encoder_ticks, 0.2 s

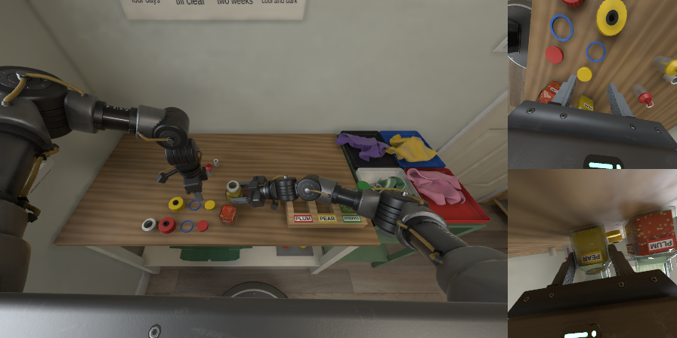R joints 47 22 -82 86 -20 0 47, 503 76 47, 17 88 -44, -98 19 0, 58. L joints 94 27 -118 108 -64 -4 92, 479 206 99, 1 0 -100, 97 23 1, 57. Torso joints 791. Base. Camera 125 2 680, 62 1 -79, 2 -100 0
2586,2294,1117,3031,1820,2043,2578,58,3123,2355,705,3278,1321,1997,3098,57,791,0,0,2048

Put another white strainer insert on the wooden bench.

2589,2296,1118,3037,1818,2039,2582,45,3153,2272,725,3240,1306,2055,3149,57,787,0,0,2048
